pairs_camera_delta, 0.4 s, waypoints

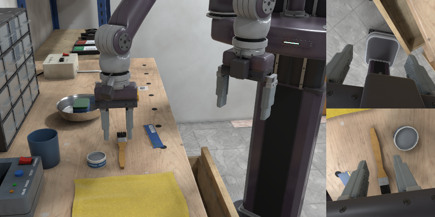R -108 60 831, 0 94 35, -99 4 -10, 44. L 176 -4 759, 0 91 41, -79 -26 56, 94. Camera 1343, 0 -91 -41

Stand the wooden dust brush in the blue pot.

R: position x=+4 y=+4 z=-6 rotation rx=-1.0 ry=+0.0 rz=+0.0 | L: position x=+0 y=+0 z=+0
